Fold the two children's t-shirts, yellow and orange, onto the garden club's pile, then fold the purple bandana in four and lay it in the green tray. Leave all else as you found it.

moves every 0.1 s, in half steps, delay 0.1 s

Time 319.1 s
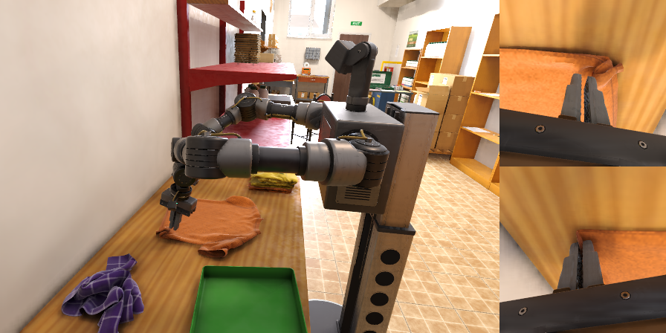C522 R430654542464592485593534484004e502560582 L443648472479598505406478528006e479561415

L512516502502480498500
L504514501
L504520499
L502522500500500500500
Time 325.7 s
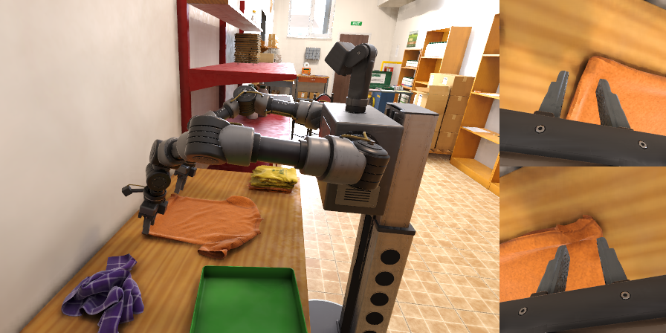C522 R432647542471596493517512598036e500552574 L422647468474596514510488599036e479553419

R500500500500500500500 L500498502
hold
hold
hold
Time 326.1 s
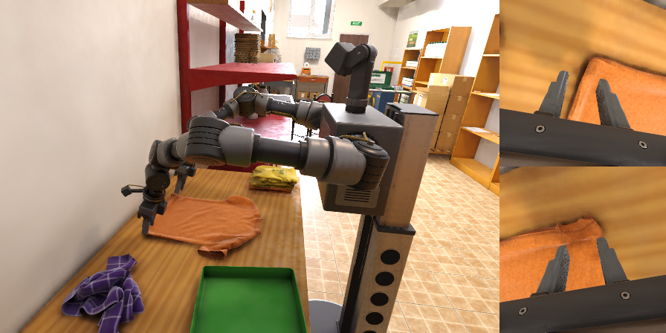C522 R432647542471596494515511598036e500553574 L421647468475596514511488599036e479554419

R499506504504498499500 L500508500494502501500
R496516513510498499500 L498516502490502501500
R495526521516498498500 L497526506484502502500
R495530525518498498500e491532477 L495530507482502502500
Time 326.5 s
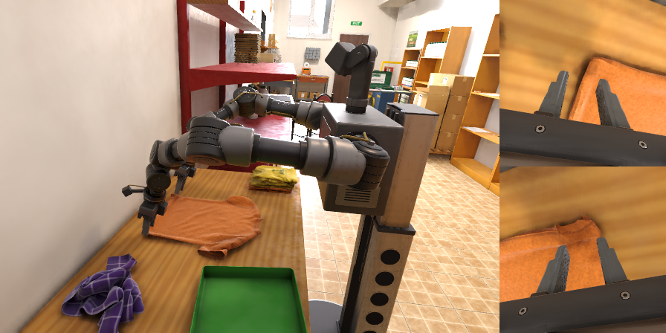C522 R431648543472596496515509599036e500553573 L421648468474596511512492599036e479554422

R498528516512498498500 L499528504
R501524508 L498522500e499520510
R500518502 L500518498e497524496
R500514500 L500516500e497522496
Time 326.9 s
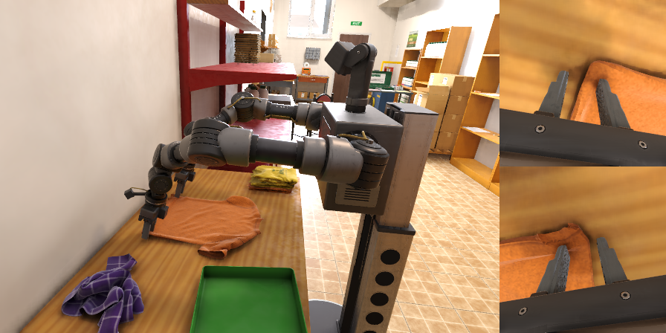C522 R431654546473596503514501599036e498559570 L420654469473596504513500599036e479558428

R500510500 L498512500e498516498
R502514500 L500512502
L500510502498500500500
hold
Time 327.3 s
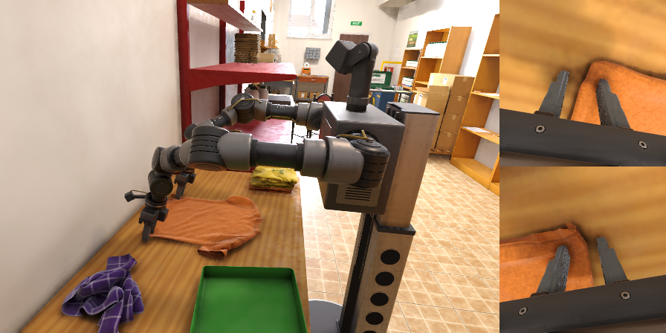C522 R431655546472596503514500599036e498560569 L420655469473596504513499599036e479561428

hold
R500510498502500500495 L500510502500502500494
R499510496502500500489 L501510506500502498488
R499510494 L501510508
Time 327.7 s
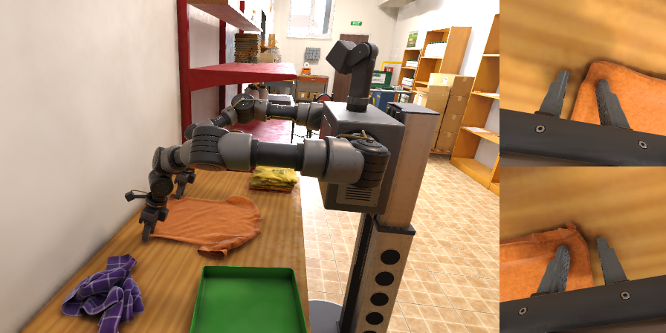C522 R431655546472596503514500599035e498560569 L420655469472596504513500599036e479561428

R497510496500500498493 L501512506498500498489
R497510496 L501512504
R497510494502500498491 L501512504498500500491
R497510494502500498491 L501512506498500500491
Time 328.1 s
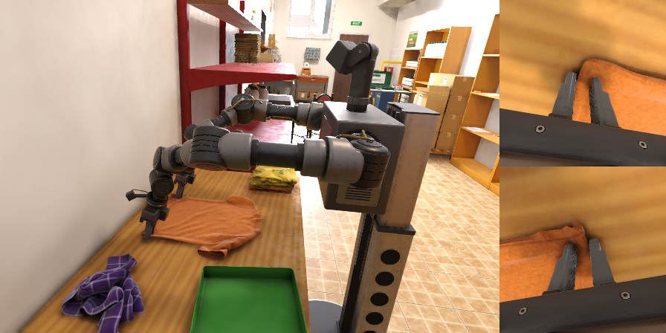C522 R431655545472596503514501599018e498560569 L421655471473596504513499599018e479561429

R497510494502500498497 L501510504498500498497
R499510494 L501512506
R499510494 L501512506
R499510492 L501510506
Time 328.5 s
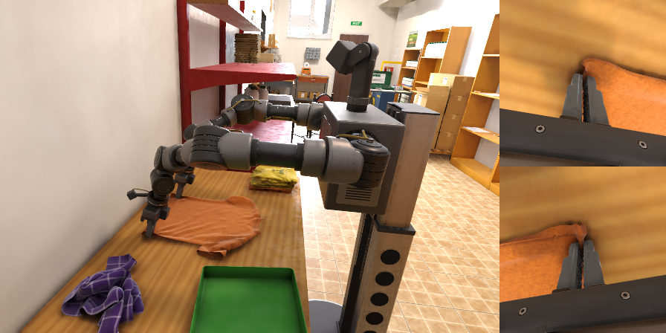C522 R430655544473596504514500599005e498560567 L421655472473596504513500599004e479561431

R499510492 L501510506500500500495
R499510494 L501510506
hold
R499510496 L501510504500500498500
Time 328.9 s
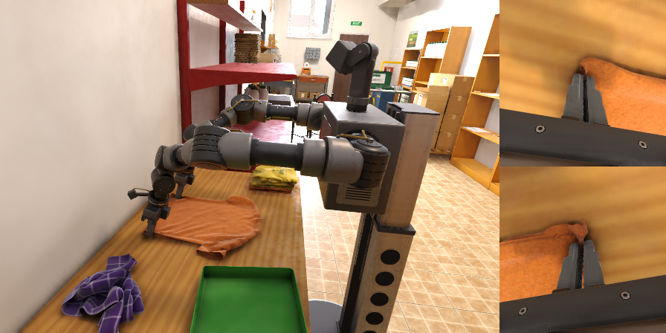C522 R430655543473596504514500599005e498561566 L421655473472596504513500599002e479561431

L500510502
hold
hold
R499502496498498500500 L500504502502500498500
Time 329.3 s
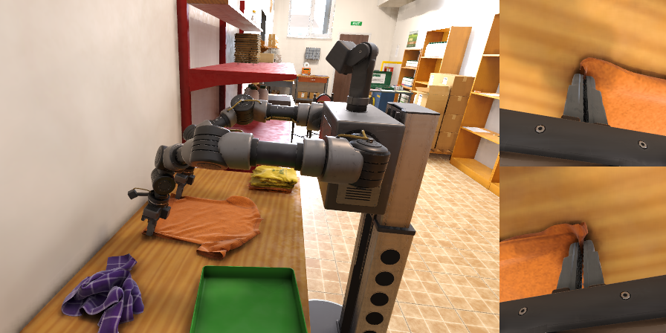C522 R430655543473596504514500599005e498560566 L421655473472596503513500599002e479562431

R499494494496498501500 L501496504504502497500
R497478490492498501500 L501482508506502499500
R498462484490498501500 L504468512510502499500
R498452474486498502500 L504460516514502498500
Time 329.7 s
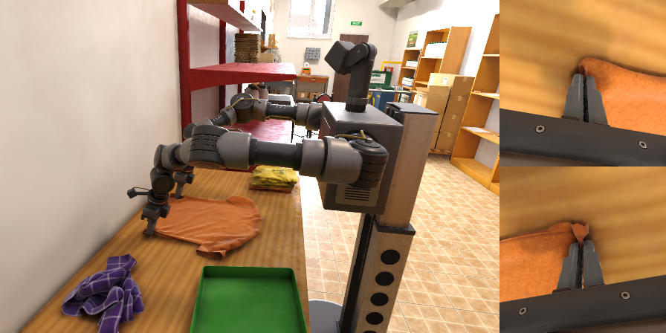C522 R430653541472596501513503599004e498559568 L421654474473596506514497599002e479561430

R497452466482498502500 L507460521518502498500
R494460460480498503500 L504464528520502497500
R492468457478498503500 L503470534522502497500
R493478450476496503500 L504480540524504497500
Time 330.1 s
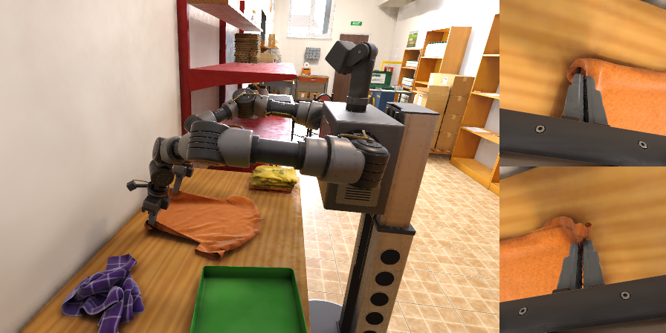C522 R429644534471595489511515598004e499555571 L422646478475595518515486598002e479557425

R493490449476496503500 L506490542526504496500
R492504445476496503500 L504504544526504496500
R492516445476496503500 L504516540524502497500
R493528452478498503500 L503526538520502497500
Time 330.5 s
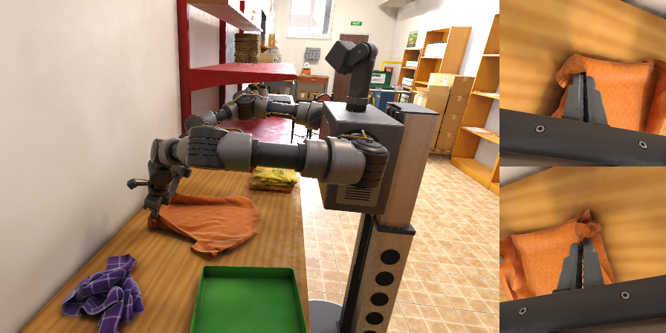C522 R428643524469591474509530595004e499557573 L423645487478591534517470594002e479559421

R492534457482498502500 L505528536518502499500
R494536469488498502500 L504530532514502500500
R497536476492498501500 L503530522
R500530486 L502524514504502499500
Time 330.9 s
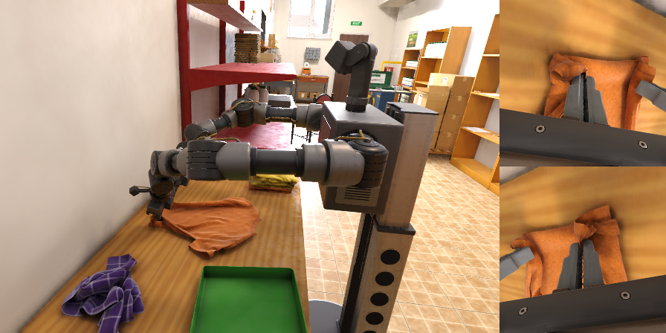C522 R427649517469588464507540591004e499565572 L423650493479588543517460590002e479566420

R501522494496500503500 L503518508
L503508504502500500500
R500504500
hold
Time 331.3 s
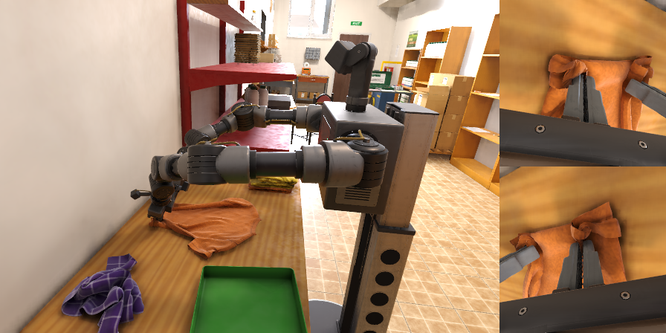C522 R427653515468587462506542591004e499569572 L424653495479587545518458589002e479569421

hold
hold
hold
hold
R500492502 L499494496
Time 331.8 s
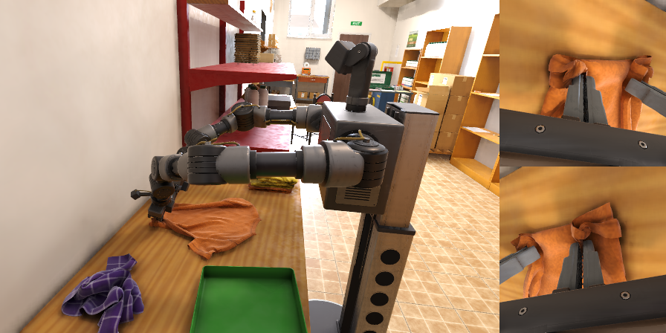C522 R427653515468587462506542591004e499569572 L424653494479587545518458589002e479569421

R501482504502500500500 L499486492
R500468512506502499500 L498474486496500501500
R501460520508502499500 L498466482492500501500
R503460536514502496500 L496462472484498502500
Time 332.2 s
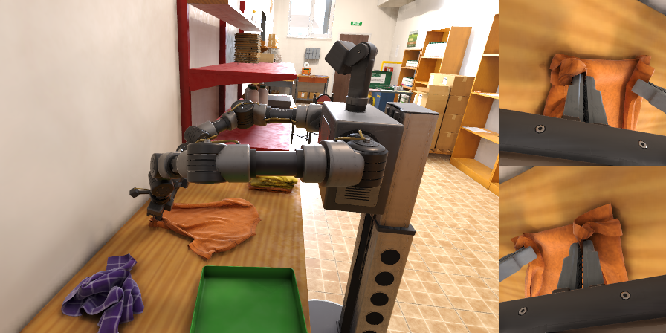C522 R426649517468588464507540592004e499566572 L424650493479588543518460590002e479567420

R507466548520502495500 L495468462480496503500
R506476554524504497500 L493478452476496503500
R506488558526504496500e500462488 L493490447474496502500
R506504558526502496500 L491504447474496504500e502474518
